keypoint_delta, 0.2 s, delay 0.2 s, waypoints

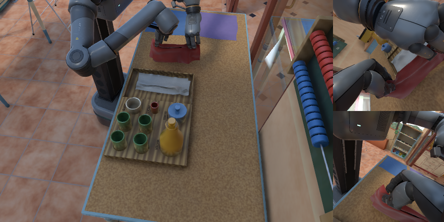R -37 709 905, -22 98 3, 14 0 99, 0, tips 22 39 123, 24 55 123, 6 50 120, -13 40 67. L 123 700 882, 22 98 -3, 13 0 99, 0, tips 23 -39 124, 24 -55 123, 6 -49 120, -13 -40 67. Base. Camera 836, 0 81 59, 100 0 0

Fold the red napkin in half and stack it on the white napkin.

R466504476501500498501500498t500505498i499495498m500499499r500500500 L468503474497501502497501502t501495499i499506498m500500500r500500501 B500500500
